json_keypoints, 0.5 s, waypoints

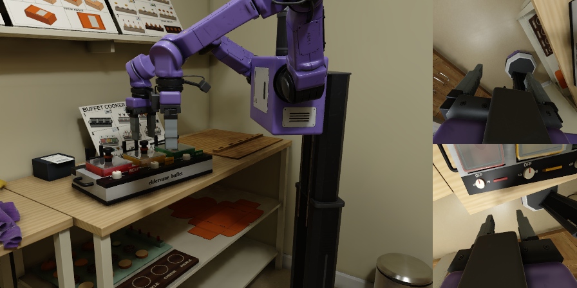R 531 75 226, 0 -1 -100, -77 -63 0, 50. L 441 341 271, 0 0 -100, 0 -100 0, 94. Base. Camera 438 1223 472, -12 -96 -24, -99 12 1
{"right": {"points": [530.9, 75.3, 346.2, 558.1, 96.7, 226.1, 504.1, 52.5, 226.3]}, "left": {"points": [441.2, 341.2, 390.5, 441.1, 284.2, 270.5, 441.1, 398.2, 270.5]}, "base": [0.0, 0.0, 0.000]}

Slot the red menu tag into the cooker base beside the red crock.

{"right": {"points": [528.9, 78.1, 351.1, 559.3, 102.8, 230.8, 497.6, 52.2, 231.3]}, "left": {"points": [441.7, 340.6, 390.4, 441.7, 283.7, 270.4, 441.6, 397.7, 270.5]}, "base": [0.1, 0.0, 0.000]}
